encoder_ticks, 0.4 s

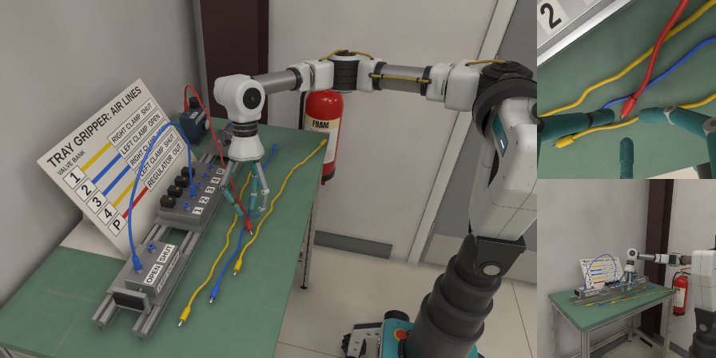R joints 85 23 -79 76 -87 88 21, 569 44 57, -11 24 -97, -86 -52 -3, 30, tips 0 -21 199, 18 11 199, -18 11 200. Torso joints 312. Camera 330 738 740, 21 -76 -62, -96 -27 1
3015,2306,1147,2910,1062,3049,2286,30,0,-21,199,18,11,199,-18,11,200,312

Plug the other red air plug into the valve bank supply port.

3011,2314,1139,2942,1037,3031,2277,30,0,-21,199,18,11,199,-18,11,200,312
